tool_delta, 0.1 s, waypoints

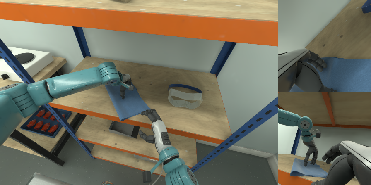R 15 449 254, -56 53 64, 18 -67 72, 61, tips 15 9 124, 21 85 125, 4 85 125. L -69 480 461, 0 100 1, -26 1 -97, 61, tips 14 -8 125, 21 -84 125, 4 -84 126. Camera 1443, 0 73 69, 100 0 0

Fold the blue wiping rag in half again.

R499500501500500500501t500500500i500500500m500500500 L510502504499500518484t502488499i500508500m500504499
